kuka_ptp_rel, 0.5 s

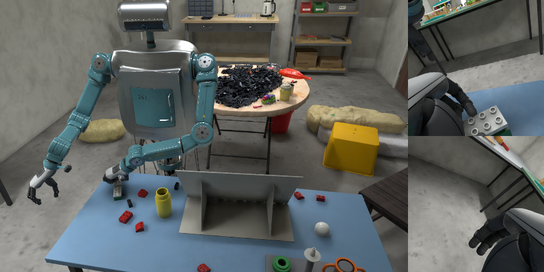R joints 26 27 -23 92 -1 -85 65, 527 -347 63, 0 0 -100, 70 -71 0, 48, tips 15 15 125, 23 78 125, 6 78 125. L joints 48 8 -81 80 60 -43 6, 350 -128 27, -30 -17 -94, -45 89 -2, 16, tips 16 -25 107, 18 -67 108, 6 -45 63. Torso joints 338. Base. Camera 1246 475 859, -84 -18 -52, -19 98 -3

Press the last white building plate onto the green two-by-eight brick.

R: GRIP(48.3)
L: PTP_REL {A1 -0.46, A2 -0.17, A3 -0.17, A4 -0.83, A5 0.10, A6 0.64, A7 -0.70}
L: GRIP(0.7)
